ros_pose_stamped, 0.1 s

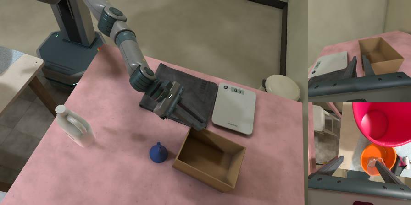R 672 74 235, 0 0 -100, 0 -100 0, 128. L 612 1039 115, 15 90 -41, 99 -16 0, 24. Camera 963 944 795, -48 -11 -87, -32 95 6
right_pose: {position: {x: 0.6722, y: 0.0743, z: 0.2353}, orientation: {x: 1.000, y: 0.000, z: 0.002, w: 0.001}}
right_gripper: {position: 0.1280}
left_pose: {position: {x: 0.6118, y: 1.0394, z: 0.1147}, orientation: {x: -0.639, y: -0.543, z: -0.415, w: 0.353}}
left_gripper: {position: 0.0240}

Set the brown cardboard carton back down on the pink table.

right_pose: {position: {x: 0.6719, y: 0.0742, z: 0.2356}, orientation: {x: 1.000, y: 0.000, z: 0.001, w: 0.001}}
left_pose: {position: {x: 0.6089, y: 1.0204, z: 0.1263}, orientation: {x: -0.654, y: -0.532, z: -0.415, w: 0.342}}
